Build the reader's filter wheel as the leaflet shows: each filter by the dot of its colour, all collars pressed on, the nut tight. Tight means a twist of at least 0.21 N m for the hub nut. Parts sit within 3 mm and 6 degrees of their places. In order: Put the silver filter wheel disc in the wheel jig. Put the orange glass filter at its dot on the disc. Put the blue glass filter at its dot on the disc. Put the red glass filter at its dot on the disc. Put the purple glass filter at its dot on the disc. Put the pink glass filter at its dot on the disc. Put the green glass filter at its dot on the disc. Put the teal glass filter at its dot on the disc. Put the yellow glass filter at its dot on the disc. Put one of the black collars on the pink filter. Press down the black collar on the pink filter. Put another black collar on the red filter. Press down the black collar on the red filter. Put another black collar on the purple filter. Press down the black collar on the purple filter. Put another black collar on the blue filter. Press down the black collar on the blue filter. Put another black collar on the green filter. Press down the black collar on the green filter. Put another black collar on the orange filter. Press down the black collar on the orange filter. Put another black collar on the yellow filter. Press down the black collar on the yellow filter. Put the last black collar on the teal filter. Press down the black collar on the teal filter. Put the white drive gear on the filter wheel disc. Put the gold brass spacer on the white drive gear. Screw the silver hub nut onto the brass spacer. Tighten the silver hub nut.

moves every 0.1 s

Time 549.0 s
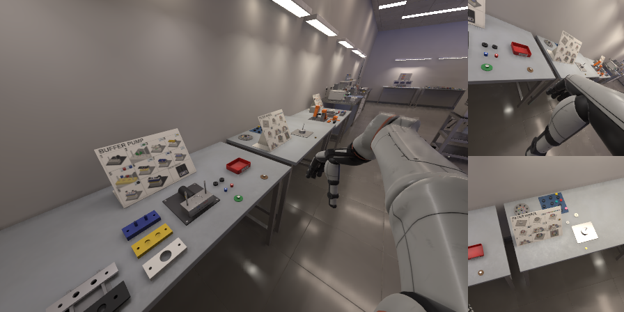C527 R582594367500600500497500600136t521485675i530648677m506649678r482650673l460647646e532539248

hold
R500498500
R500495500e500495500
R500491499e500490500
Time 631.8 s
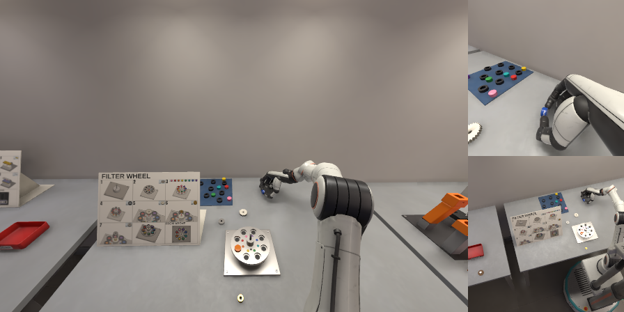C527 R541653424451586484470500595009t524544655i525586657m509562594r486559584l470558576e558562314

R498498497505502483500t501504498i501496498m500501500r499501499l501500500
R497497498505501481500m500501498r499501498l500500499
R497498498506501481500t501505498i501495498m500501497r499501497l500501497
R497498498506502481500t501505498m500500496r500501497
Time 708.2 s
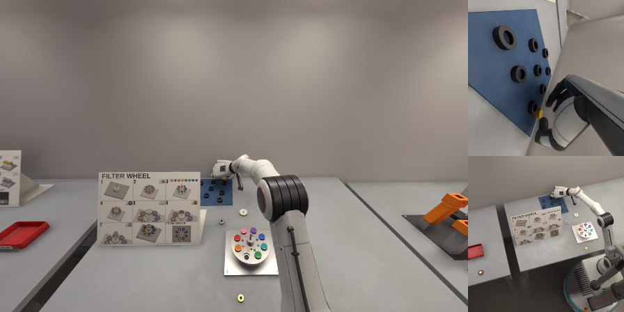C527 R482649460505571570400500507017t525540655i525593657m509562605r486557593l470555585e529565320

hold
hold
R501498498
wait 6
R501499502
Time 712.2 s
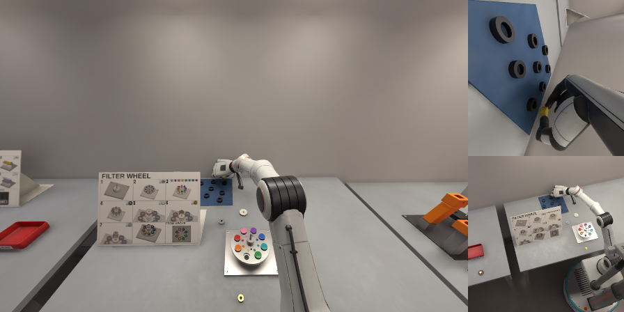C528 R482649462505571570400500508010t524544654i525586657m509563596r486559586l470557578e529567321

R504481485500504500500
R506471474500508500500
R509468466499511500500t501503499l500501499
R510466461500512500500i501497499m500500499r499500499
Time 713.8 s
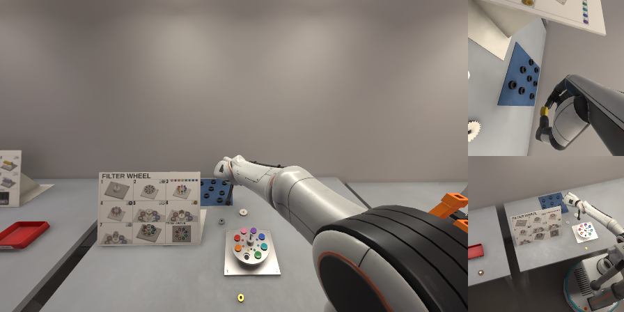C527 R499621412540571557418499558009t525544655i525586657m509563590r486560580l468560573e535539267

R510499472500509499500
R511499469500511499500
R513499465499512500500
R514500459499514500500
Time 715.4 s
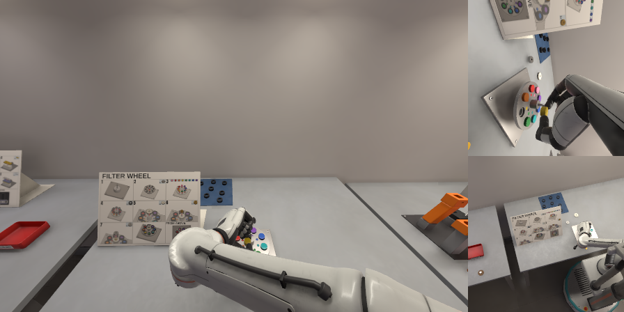C527 R514631334569571511487498599009t525544655i525586657m509563590r486560580l468560573e560542244

R499527486497505499500
R500521494
R500513498
R501505499
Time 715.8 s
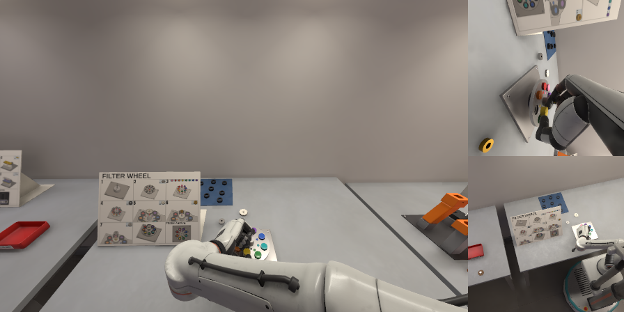C527 R514638332570571508490500599009t525544655i525586657m509563590r486560580l468560573e554540248

Rt500503499i500496497r500501499
Rt500502499i500497498m500500501r500500501l501499501
Rm500499503r500499503l501498502
Rm500499505r500499504l501498503
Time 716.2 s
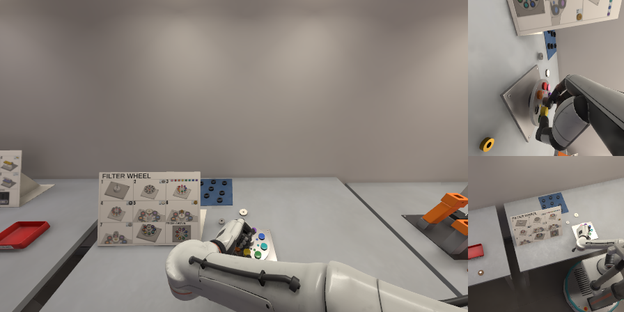C527 R514639332570571507490500599009t525544655i525586656m509563592r486560582l469558574e554540248

Rr500499504l501499503
hold
Rm500500502l501500502
R500500501
hold
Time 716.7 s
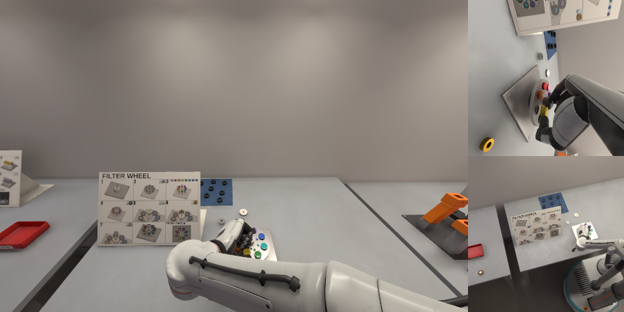C527 R514639332570571507490500599009t525544655i525586656m509562596r486559585l469557577e554540248

hold
R501500500
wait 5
R501502501
R501504501
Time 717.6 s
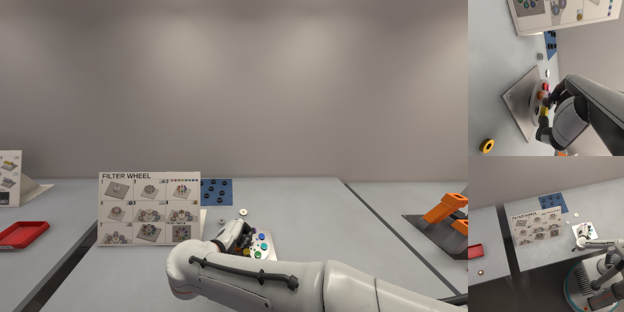C527 R514639332570571507490500599009t525544655i525586656m509562596r486559585l469557577e554540248

R501505500
R500505500
R500505500
R501505500
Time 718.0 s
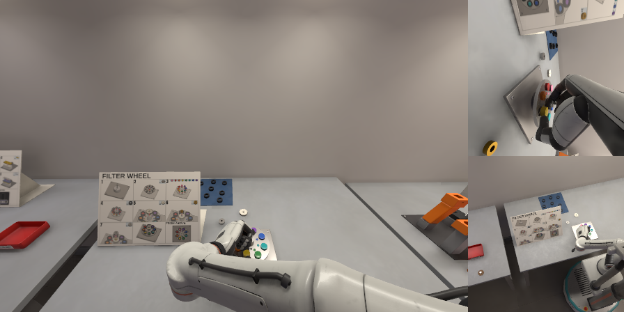C527 R514642332570571507490500599009t525544655i525586656m509562596r486559585l469557577e552539249

R501504500
R500502500
R500501500
hold
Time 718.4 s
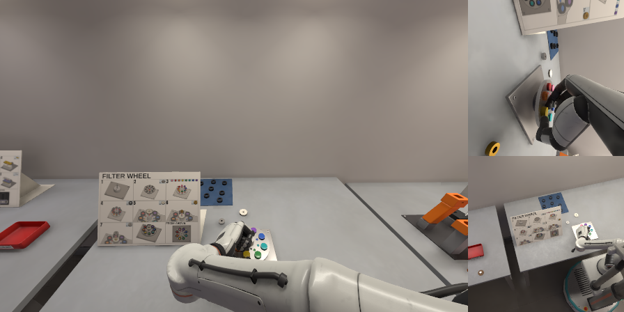C527 R514643332570571507490500599009t524544654i525586656m509562596r486559585l469557577e552539249

hold
R501501500t501504499m500500498r500500499l500500499
Rt501503499
Rt500501500i500499500m500500499
Rt500499500i500501500m500500501r500500501l500500501
Rt500498500i500502500m500500502r500500501
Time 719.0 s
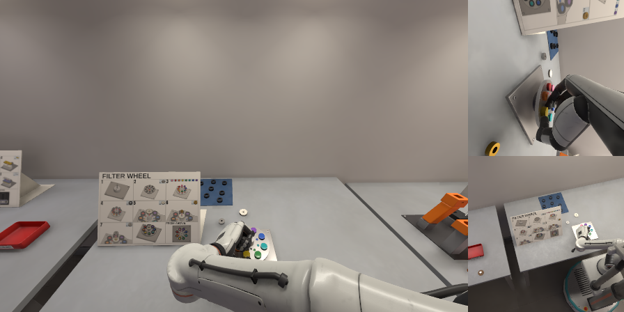C527 R514643332570571507490500599010t524543655i525586656m509562595r486559585l469557577e552539249

Rt500498500i500503500
Rt500497500
R501501500i499503500
Ri499503501
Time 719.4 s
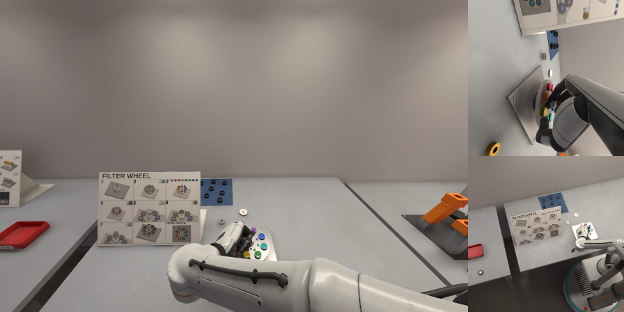C527 R514643332570571507490500599013t523541654i525588655m509562596r486559585l469557578e552539249

hold
hold
R501500500t501499500
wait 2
R502495500t501499501i499502502
R501491500t501497501i499505502l501500500
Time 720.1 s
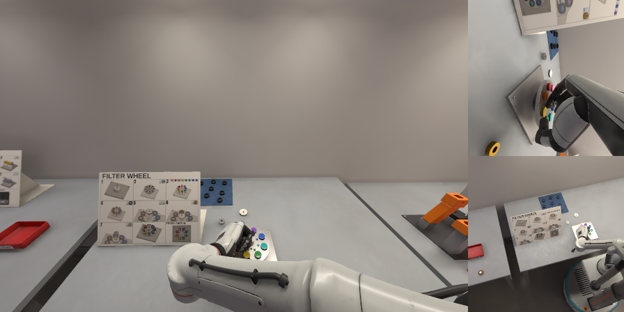C527 R514642332570571507489500599015t524539654i525590657m509562596r486559585l469557578e552539249

R500488502t500496500i499509500m500500504r500500503l501499503
R499487505500499500500t499498500i499509500m500499507r500498505l501498504
R495484512500496501500i500504499m500500507r500498506l501499505
R491481522500493503500i500499499m499500505l501499503
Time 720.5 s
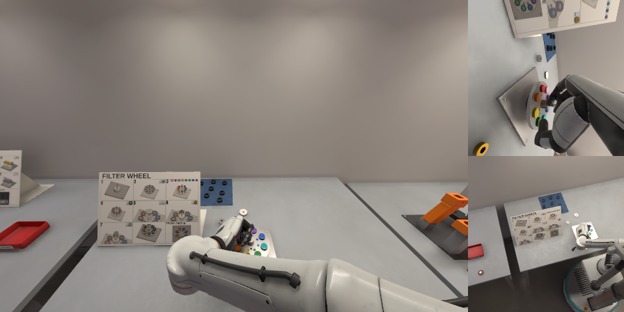C527 R512636335569572509487500599023t524536655i524599657m509562602r486557590l470556582e554540247

R488479533500490504500r500500503l500500503
R488480540500488504500r500500502l500500502
R490485545499487504500i500499500m500500501
R492491548499486505500
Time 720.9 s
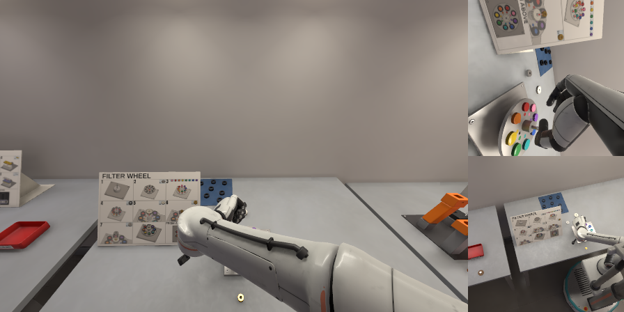C527 R507628352563575518471502596022t524536655i524597656m508562605r486557593l469556585e552540245

R494496551500485506500
R496498551500485506500
R498498553500485505500
R498499553500485505500
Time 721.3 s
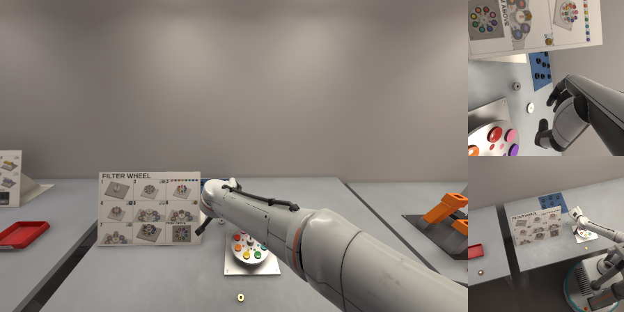C527 R504628376553580527451503587021t524536655i524597656m509562605r486557593l469556585e544538250

R498499550500485506500
R498498549500486506500
R497498544500488505500
R496499541500488504500
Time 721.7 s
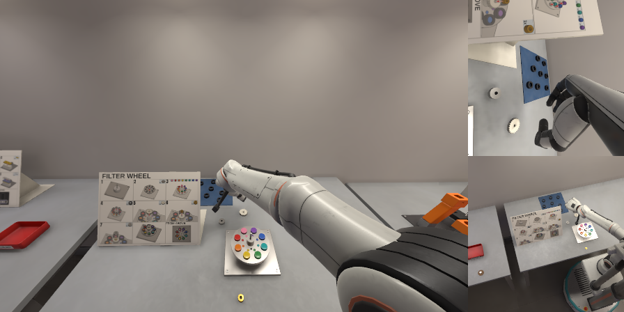C527 R502628395543584534436502577021t524536655i524597656m509562605r486557593l469556585e537538262

R496500540500489504500
R494504538499489504500
R492507538499489503500
R487511540499488503500
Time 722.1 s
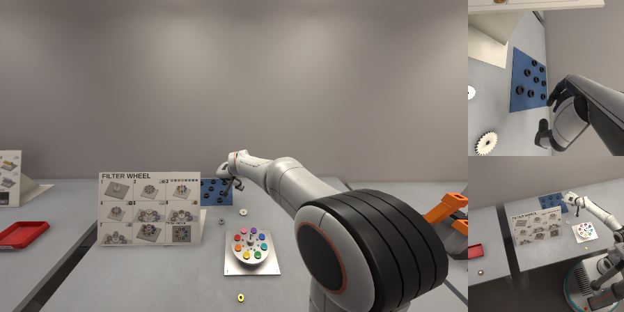C527 R498630415533587538423502564021t524536655i524597656m509562605r486557593l469556585e533541278

R482514541498487504500
R476518541497486504500
R471520539497485504500
R465520535497486504500
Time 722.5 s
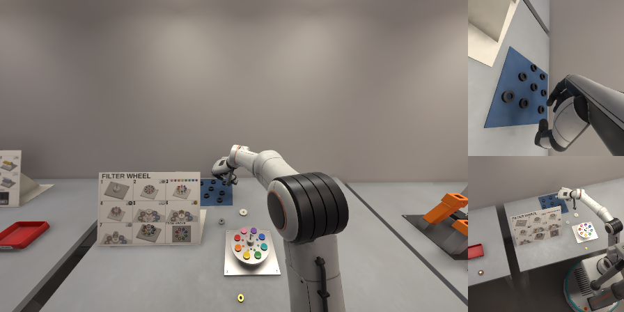C527 R489636431523589538413502549021t524536655i524597656m509562605r486557593l469556585e529550300

R461520530497486504500
R455519525497487503500
R452517521498488503500
R449515516498488503500
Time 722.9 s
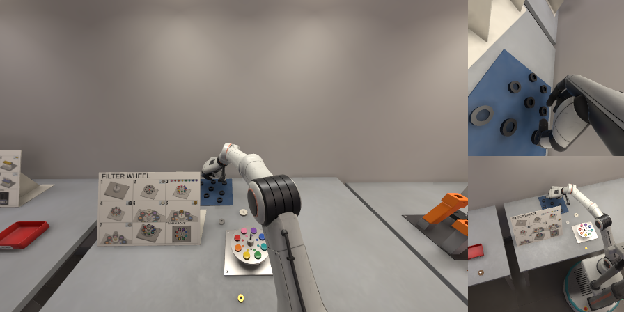C527 R471645444513592536405502531021t524536655i524597656m509562605r486557593l469556585e522565319

R450513512498489503500
R455510508498491502500
R466507505499494502500
R479504502500496502500
